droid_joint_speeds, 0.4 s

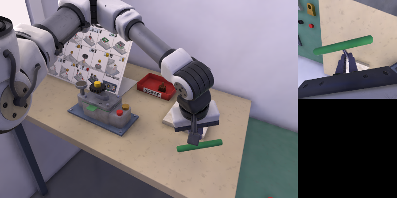R joints -18 103 97 131 106 77 33, 565 -289 105, 33 -12 -94, -47 84 -28, 9. Torso joints 661. Base. Camera 124 -336 517, 74 34 -58, 46 -88 7

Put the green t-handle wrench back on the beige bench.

[0.39, 0.13, 0.28, 0.03, 0.24, 0.24, 0.05, 1.00, 0.000, 0.000, 0.000, 0.000]
